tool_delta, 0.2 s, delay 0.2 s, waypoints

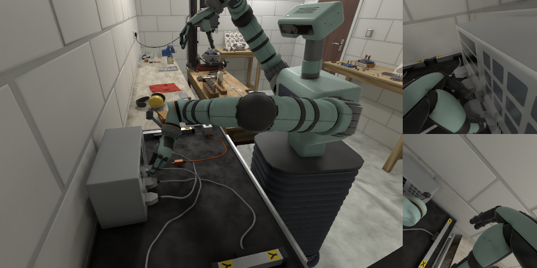R -11 102 752, 0 100 0, -100 0 -9, 81, tips 13 -10 103, 18 89 104, 3 89 105. L -152 422 494, -55 82 -17, -30 0 96, 16, tips 12 -19 105, 17 -57 107, 6 -38 53. Base. Camera 468, 0 51 86, 100 -1 0

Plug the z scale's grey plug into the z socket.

R501502500 L503501502500500500485t508461483i504538480m500500500 B500500500
